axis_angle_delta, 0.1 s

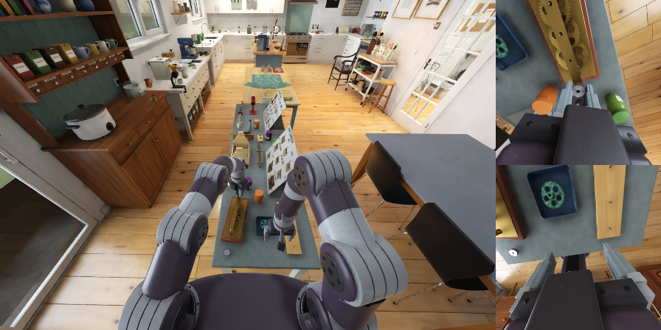R 323 -131 134, 0 0 -100, 0 -100 0, 94. L 577 50 113, 0 0 -100, 60 80 0, 24. Base. Camera 26 0 868, 72 0 -70, 0 -100 0

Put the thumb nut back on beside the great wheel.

right position: 0.0 0.0 0.0
left position: 0.0 0.0 -0.1; gripper: 1.8
base: 0.0 0.0 0.0
